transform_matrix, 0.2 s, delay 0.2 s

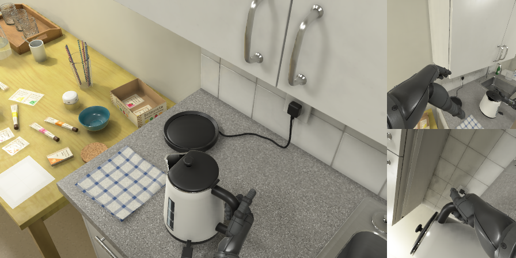R 527 -331 193, 31 92 23, 94 -34 10, 0, tips 54 100 78, 22 43 78, 5 43 74, -12 42 69, -30 55 80. L 467 211 562, 8 -73 -68, -92 20 -33, 96, tips 15 12 123, 21 -106 124, 4 -106 125, -13 -107 122, -28 -104 102. Camera 92 -672 945, 51 50 -70, 70 -71 0
right matrix: -0.169 0.936 0.308 0.527 -0.188 -0.337 0.922 -0.331 0.967 0.098 0.233 0.193; gripper: 0.000; thumb: 0.054 0.100 0.078; index: 0.022 0.043 0.078; middle: 0.005 0.043 0.074; ring: -0.012 0.042 0.069; little: -0.030 0.055 0.080
left matrix: -0.379 -0.922 0.082 0.467 -0.649 0.202 -0.733 0.211 0.659 -0.331 -0.675 0.562; gripper: 0.096; thumb: 0.015 0.012 0.123; index: 0.021 -0.106 0.124; middle: 0.004 -0.106 0.125; ring: -0.013 -0.107 0.122; little: -0.028 -0.104 0.102

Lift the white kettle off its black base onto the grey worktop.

right matrix: -0.174 0.927 0.332 0.519 -0.208 -0.364 0.908 -0.343 0.962 0.089 0.257 0.166; index: 0.022 0.044 0.075; middle: 0.005 0.044 0.072; ring: -0.012 0.043 0.068; little: -0.030 0.056 0.081
left matrix: -0.379 -0.922 0.082 0.468 -0.649 0.201 -0.734 0.211 0.660 -0.332 -0.675 0.562
